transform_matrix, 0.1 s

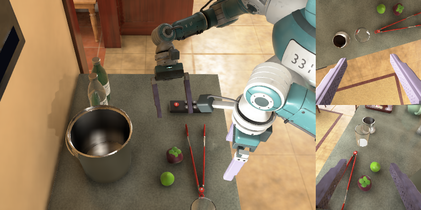R 254 -256 224, 45 66 -60, 83 -56 0, 80. L 350 -18 372, -2 -10 -99, -82 -57 7, 80. Camera 703 122 946, -46 -46 -76, -71 71 0
right matrix: 0.336 0.828 0.449 0.254 0.498 -0.561 0.662 -0.256 0.800 0.002 -0.601 0.224; gripper: 0.080
left matrix: 0.571 -0.821 -0.017 0.350 -0.818 -0.567 -0.101 -0.018 0.073 0.072 -0.995 0.372; gripper: 0.080

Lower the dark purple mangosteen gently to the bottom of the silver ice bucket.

right matrix: 0.336 0.828 0.449 0.254 0.499 -0.561 0.661 -0.256 0.799 0.002 -0.601 0.201
left matrix: 0.571 -0.821 -0.017 0.350 -0.817 -0.567 -0.101 -0.018 0.073 0.072 -0.995 0.350
